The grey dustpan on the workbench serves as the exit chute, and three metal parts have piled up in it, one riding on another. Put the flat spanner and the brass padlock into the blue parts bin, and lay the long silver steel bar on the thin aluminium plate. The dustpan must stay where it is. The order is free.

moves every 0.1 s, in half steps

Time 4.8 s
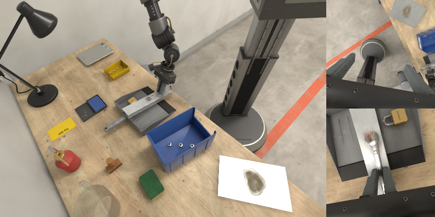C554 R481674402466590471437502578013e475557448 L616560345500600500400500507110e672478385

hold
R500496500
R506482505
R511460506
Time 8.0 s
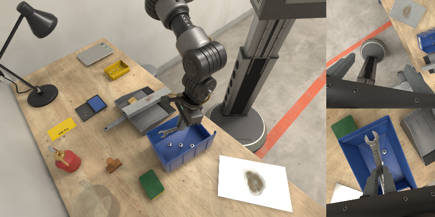C554 R504644331476597492466499594013e495552385 L616560344500600500400500507110e672478385

hold
hold
hold
hold
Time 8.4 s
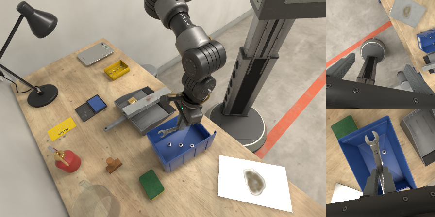C554 R504644331476597491466500594013e495552385 L615560345500600500400500507110e672478385

hold
hold
hold
R501520498
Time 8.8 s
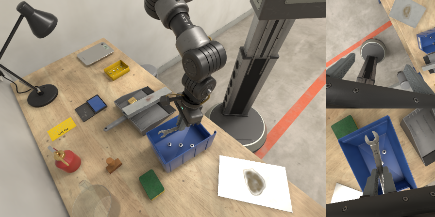C554 R504644331476597491466500594013e495552385 L615560344500600500400500507110e672478385

R504548495
R504586495
R501612496
R503624500
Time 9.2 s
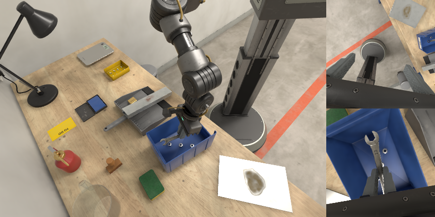C554 R505662330476597492466499594013e498561382 L616560344500600500400500507110e672478385

R503614500e524564483
R502588504
R500558503
R499532502
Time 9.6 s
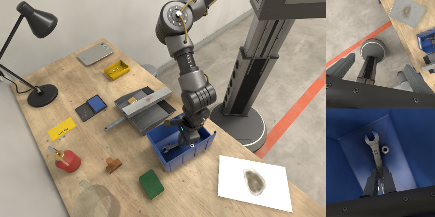C554 R505678331476597492466500594013e502571380 L615560344500600500400500507110e672478385

R500524500500500500514
R500514500500500500512
R500506500
hold
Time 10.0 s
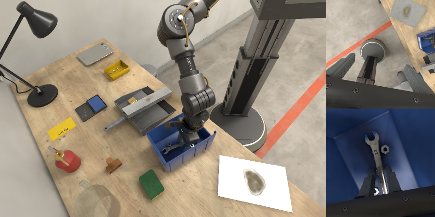C554 R505681331476597492466499594025e503574379 L615560344500600500400500507110e672478385

hold
hold
hold
hold
R502480501
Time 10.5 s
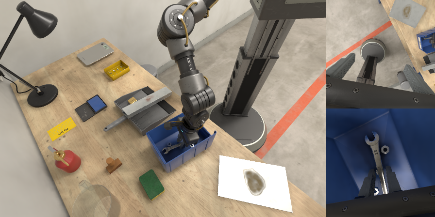C554 R504681331476597492466500594025e503574379 L616560344500600500400500507110e672478385

R502456501
R502420501
R503394503e475432516
R502374501
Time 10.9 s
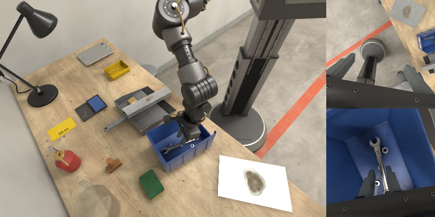C554 R505667331476597491466500594025e499565382 L615560344500600500400500507110e672478385

R497372507
R479396539500494503500
R461428574498488506540
R444462604498484509540
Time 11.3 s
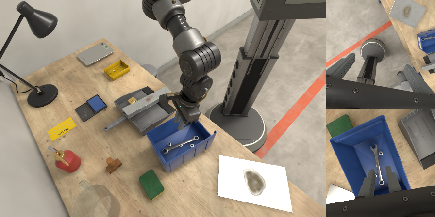C554 R501646337475596489462500593025e491553392 L616560344500600500400500507110e672479385

R438484615497484510540e439492618
R439494618495482509540 Le499496502
R442494617495482509528
R443498619495482509500
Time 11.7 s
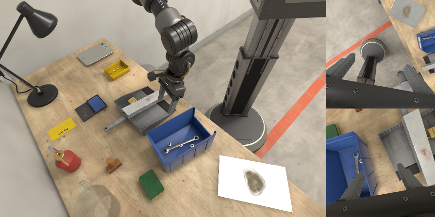C554 R489644360470594483451501587080e479554417 L615561345500600500400500507110e672478385

R442502617495482509500
R440516616495482509500
R438532612495482509500e504524670
R447560591495482506500
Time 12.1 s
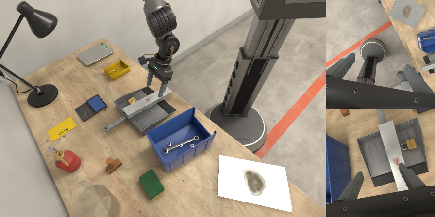C554 R477646383467591476440500580080e476558451 L616560344500600500400500507110e672478385

R462582560496486505500
R478580534496490505500
R490560515e499492492
R498532506499498502500
